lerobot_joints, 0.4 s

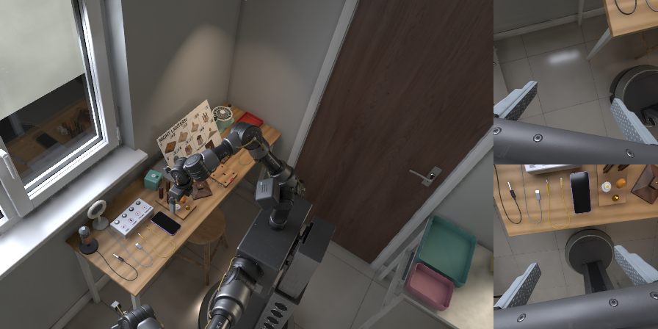R joints 142 -10 -114 84 -60 54 -172, 454 54 355, 0 0 -100, 0 -100 0, 110. L joints 28 108 -26 122 -66 14 86, 361 545 191, 28 -12 -95, -53 -85 -5, 110. Torso joints 635. Base. Camera -42 867 1744, 19 -63 -76, -88 -46 15
{"right_j1.pos": 141.9, "right_j2.pos": -9.6, "right_j3.pos": -114.2, "right_j4.pos": 84.5, "right_j5.pos": -59.8, "right_j6.pos": 53.9, "right_j7.pos": -172.3, "right_grip.pos": 100, "left_j1.pos": 27.8, "left_j2.pos": 107.7, "left_j3.pos": -25.7, "left_j4.pos": 121.5, "left_j5.pos": -66.0, "left_j6.pos": 14.1, "left_j7.pos": 86.3, "left_grip.pos": 100, "t1.pos": 635.3, "forward.pos": 0.0, "left.pos": 0.0, "turn_left.pos": 0.0}

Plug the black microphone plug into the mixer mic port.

{"right_j1.pos": 141.7, "right_j2.pos": -9.4, "right_j3.pos": -114.1, "right_j4.pos": 84.8, "right_j5.pos": -59.8, "right_j6.pos": 53.6, "right_j7.pos": -172.2, "right_grip.pos": 100, "left_j1.pos": 38.4, "left_j2.pos": 87.3, "left_j3.pos": -39.4, "left_j4.pos": 123.2, "left_j5.pos": -65.4, "left_j6.pos": -7.1, "left_j7.pos": 55.8, "left_grip.pos": 100, "t1.pos": 636.8, "forward.pos": 0.0, "left.pos": 0.0, "turn_left.pos": 0.0}
